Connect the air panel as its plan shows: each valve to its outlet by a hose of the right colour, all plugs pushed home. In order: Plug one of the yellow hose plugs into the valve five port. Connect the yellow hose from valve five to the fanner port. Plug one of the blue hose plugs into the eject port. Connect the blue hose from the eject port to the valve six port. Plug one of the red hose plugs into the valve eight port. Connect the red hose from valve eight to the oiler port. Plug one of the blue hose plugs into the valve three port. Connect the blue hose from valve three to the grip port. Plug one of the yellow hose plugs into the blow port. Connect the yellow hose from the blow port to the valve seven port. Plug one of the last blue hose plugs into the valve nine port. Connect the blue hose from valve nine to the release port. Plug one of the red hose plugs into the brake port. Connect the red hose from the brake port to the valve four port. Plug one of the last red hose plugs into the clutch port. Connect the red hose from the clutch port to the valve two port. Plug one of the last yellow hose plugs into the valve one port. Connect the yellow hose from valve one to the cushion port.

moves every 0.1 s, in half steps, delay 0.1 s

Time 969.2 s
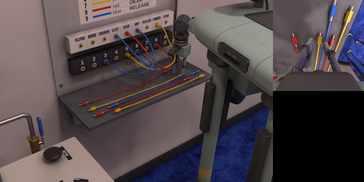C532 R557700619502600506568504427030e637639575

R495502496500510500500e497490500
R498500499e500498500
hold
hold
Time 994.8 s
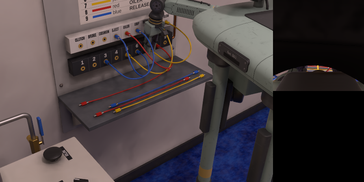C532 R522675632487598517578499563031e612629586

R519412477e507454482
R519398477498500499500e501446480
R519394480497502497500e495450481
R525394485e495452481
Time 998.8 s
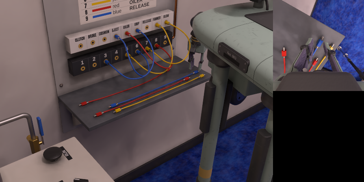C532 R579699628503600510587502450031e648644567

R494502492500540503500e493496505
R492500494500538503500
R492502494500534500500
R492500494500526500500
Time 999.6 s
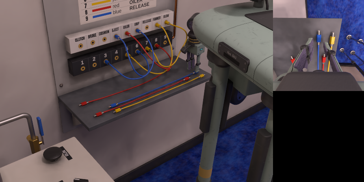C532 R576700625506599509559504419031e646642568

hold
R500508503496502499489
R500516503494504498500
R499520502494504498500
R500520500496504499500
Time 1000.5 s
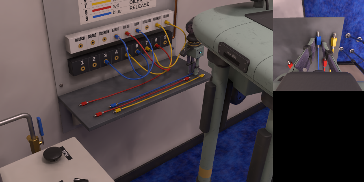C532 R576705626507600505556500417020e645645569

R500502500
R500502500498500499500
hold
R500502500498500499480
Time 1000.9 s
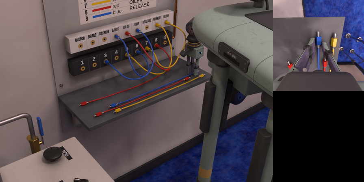C532 R576705626507600505557500418020e645646569

hold
hold
hold
hold
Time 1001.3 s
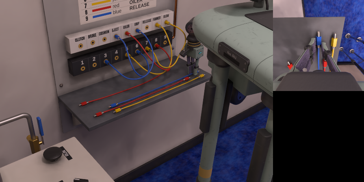C532 R576705626507600505557500418015e645646570

hold
hold
hold
R502484501500498500500
R502468504500494500500e498478499
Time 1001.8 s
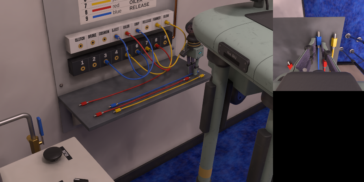C532 R576705626507600504557500418014e645645570

R512462517500486500500
R520468529499478502500
R519476536499470502500
R511478537502464504500
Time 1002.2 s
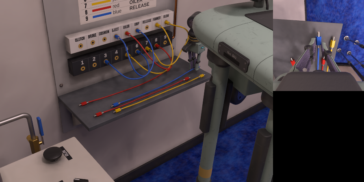C532 R578699629506600505564500423014e645642569

R502482533503464505500
R498484527505462507500
R494488523505462507500e500500500
R494488521505462507500
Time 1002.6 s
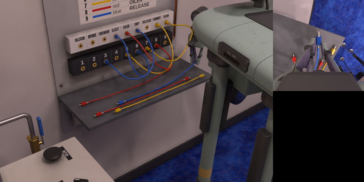C532 R580695636500600508582504443014e645643569

R493488518504462508500
R492490516504464511500
R490490515504464511500
R490490515502464510500
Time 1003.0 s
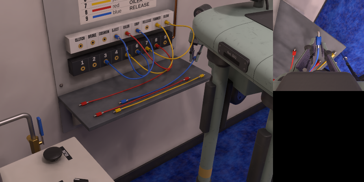C532 R578693640492599510594511468014e645645569

R490490515501462511500
R490488515501462511500e495510506
R487488515501462511500e490510510
R485486516501462511500e484508513
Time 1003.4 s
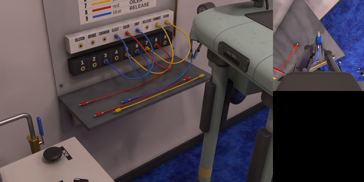C532 R576691643481598507598519494014e645648570

R480486518500462513500e479510519
R476478517499464514500
R464472512497466516500
R454472506497466516500
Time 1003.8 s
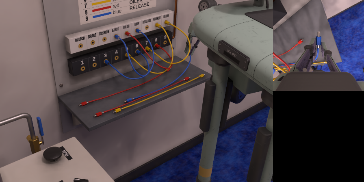C532 R572687646471596501594528520014e640649574

R446466497496466517500
R442466486493466518500
R441470483493470518500
R443478487494474513500
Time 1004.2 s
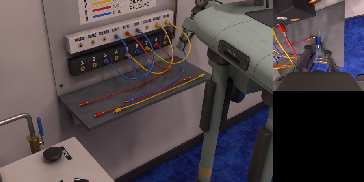C532 R561680646460591489582540541014e632651579

R452484499495482509500e458492523
R464490509498490506500e464490519
R480494509e481492510
R492498504
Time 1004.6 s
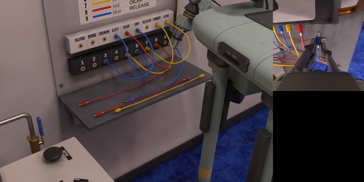C532 R552677645456588480572547550014e624650584

hold
hold
hold
hold
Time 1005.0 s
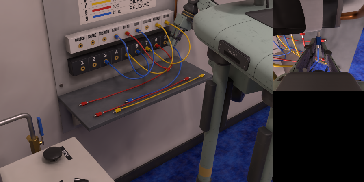C532 R551677646456587481572548551014e624650584

hold
R500498500
hold
hold
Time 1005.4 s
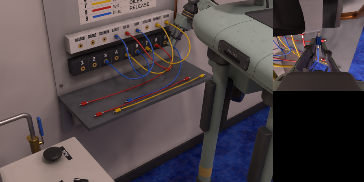C532 R551676646456587481572548551014e623649584

hold
R496502505500498500500
R492502509500496500500
R491502511500496500500
R494502508
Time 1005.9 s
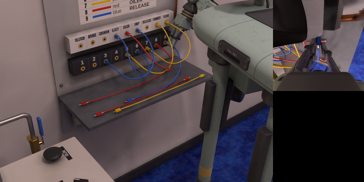C532 R550676647456587480571548552014e622649585

R496500507
R494500508
R495500506503502503500
R496500505506504505500
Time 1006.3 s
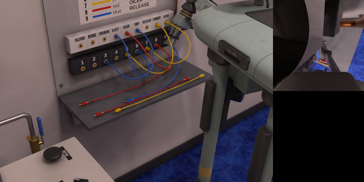C532 R549676648456587480571548552014e619649586

R498498506508506506500
R496496507511506506500
R495496509511506506500
R496496512509506508500
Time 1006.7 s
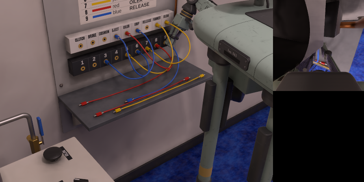C532 R548677648453587484571547553014e622651585

R493498512
R490498515
R490498518
R490498518
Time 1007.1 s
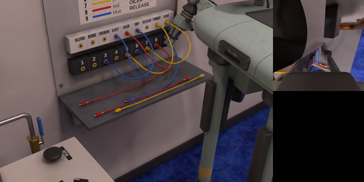C532 R548677649451586487570548553014e623652584

hold
R493500512
hold
hold
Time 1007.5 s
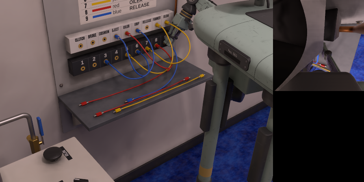C532 R547677650451586487570548553014e622651585

R498500506502502501516
R500500500
R503502497500500500500
R503500497
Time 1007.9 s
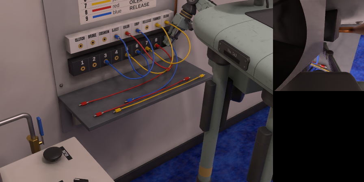C532 R547677650451586487570548553025e622651585

R500500500500500500500
R500500500
hold
hold
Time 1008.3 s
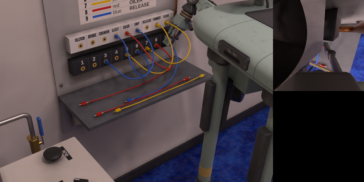C532 R547677650451586487570548553031e622652585

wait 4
R500502500
hold
hold
hold
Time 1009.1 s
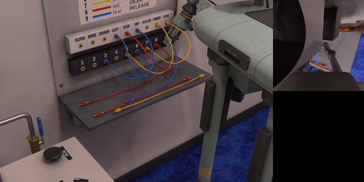C532 R547677650451586487570548553031e622652585

R510484498
R524466496e514476493
R540442499
R549424504
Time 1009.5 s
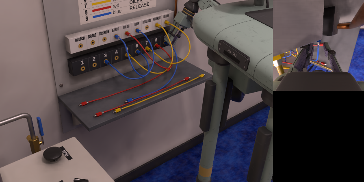C532 R550673650451586487570548553031e624650584

R553412507501500496500
R555404512502500494500e490432497
R551404511502500491500e481426495
R549404506502500491500e477426497
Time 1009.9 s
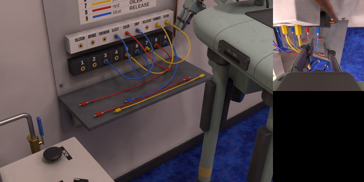C532 R562654651453588488572545553031e624639583

R542412493503500490500e486436491
R535422477503500490500e501446483
R518444450502500491500e531456468
R495470427502500491500e554470459
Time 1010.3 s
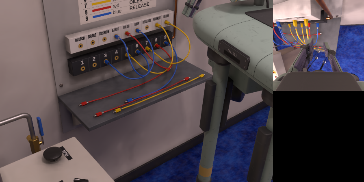C532 R570636649459591490574539554031e621625581

R478498410502500491500e564492459
R464518401502500491500e560508464
R457532401502500491500e551512469
R453538402502500491500e541514475
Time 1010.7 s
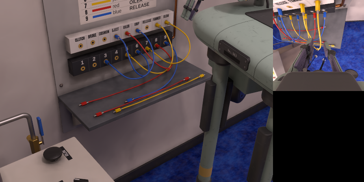C532 R565636630466594493577533555031e633622573

R452540407501498493500e528508482
R450544410501498493500
R450548413502500491500
R450550413502500491500
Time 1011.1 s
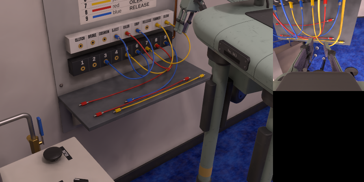C532 R555645611472596495579526556031e640623568

R450552415502500491500e501496498
R449554417501498493500e490504510
R446556417501498493500e483508517
R445558419502500491500
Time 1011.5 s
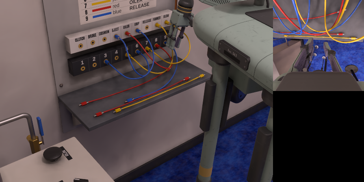C532 R545656593478598497580520556031e640623568

R445560422504500493500
R446560424504498493500
R444564426502498491500e446480528
R445564432502500491500e435482532
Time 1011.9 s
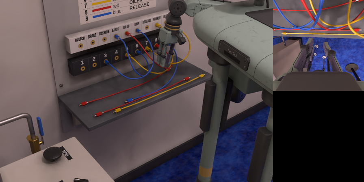C532 R533668577485599499581513557031e633622573

R442568435504500493500e425500542
R440570438504498493500e413502543
R437572444502498491500e400518547
R437570451504498493500e394536548
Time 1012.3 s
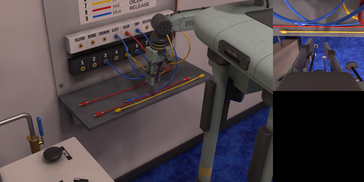C532 R521683564492600502581506558031e617620581

R437566464502492494500
R442558479502484494500
R458538494503474497500
R473520504503466500500
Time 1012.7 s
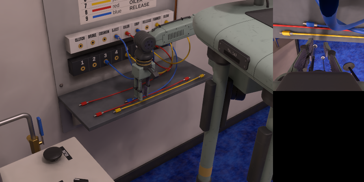C532 R509696557497600503577500564031e596626589

R484510507502462501500
R485506509500460500500e490510502
R490504510501462498500
R491504511501460498500
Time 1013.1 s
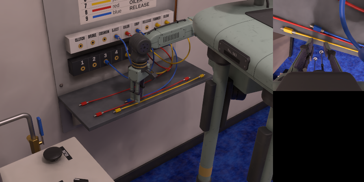C532 R505698559497600503557499582031e591630590

R491504511500460500500
R492502509502462501500
R494500508503462500500
R494500508501462498500e499504502
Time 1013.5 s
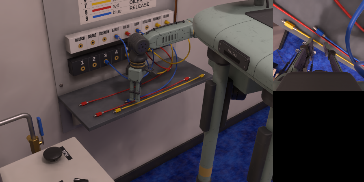C532 R503699561496600503531499595031e590632591

R494502508500462500500e502504501
R492502509500462500500
R495502509502462501500
R494502508502462501500
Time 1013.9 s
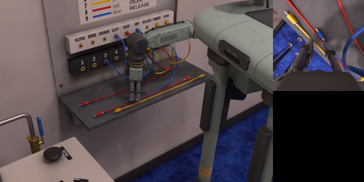C532 R502699563496600502504498600031e590634591

R494500508503462500500
R494500508501462498500
R495502509500462500500e500504500
R495502509500462500500
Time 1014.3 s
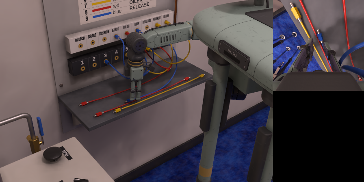C532 R501699564495600502476497597031e590636592

R495500509502466501500
R495500506502470501500
R495502506502476501500
R495502506500482500500
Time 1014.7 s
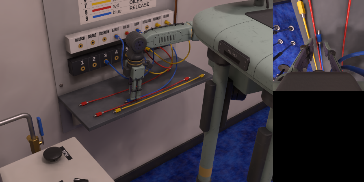C532 R500699566494600501454497589031e590638592

R496500505
hold
hold
R498506499501498496489
R496514499499498492500
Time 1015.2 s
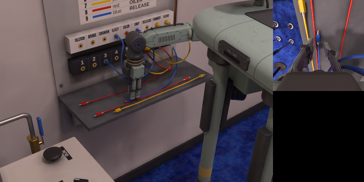C532 R499700567494600500449497586031e590639592

R496520499499498492500
R497520500
R492514509
R486506520
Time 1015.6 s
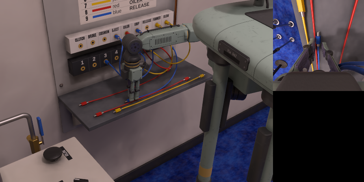C532 R499703567499600500447499585020e586640592

R484502526e490496500
R485500524
R492500516500500500500
R496502507
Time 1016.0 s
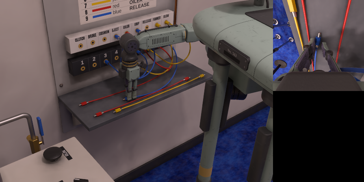C532 R496704571499600500447500585020e584640592

R500508500497500503500
R501514498498500506500
R501512498498500506500
hold
